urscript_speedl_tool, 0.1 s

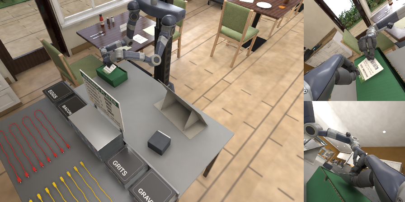R -377 1130 1469, 34 44 -83, 16 -90 -41, 0, tips 15 41 124, 24 52 125, 6 53 125, -10 43 56, -22 42 51. L -367 1089 1374, -14 99 9, 83 17 -54, 0, tips 16 -54 119, 24 -49 125, 5 -41 119, -10 -43 56, -22 -42 51. Base. Camera 2035, 0 75 67, 100 0 0

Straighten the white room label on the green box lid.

speedl(in_tool([0.000, -0.007, 0.000, 0.00, 0.00, 0.00]), a=5) # right
rq_move(255) # right
set_thumb([0.000, 0.000, 0.000]) # right
set_index([0.000, 0.000, 0.000]) # right
set_middle([0.000, 0.000, 0.000]) # right
set_ring([0.000, 0.000, 0.000]) # right
set_little([0.000, 0.000, 0.000]) # right
speedl(in_tool([0.002, -0.004, -0.005, 0.00, 0.00, 0.00]), a=5) # left
rq_move(254) # left
set_thumb([0.000, 0.000, 0.000]) # left
set_index([0.000, 0.000, 0.000]) # left
set_middle([0.000, 0.000, 0.000]) # left
set_ring([0.000, 0.000, 0.000]) # left
set_little([0.000, 0.000, 0.000]) # left
set_base([0.000, 0.000, 0.00])
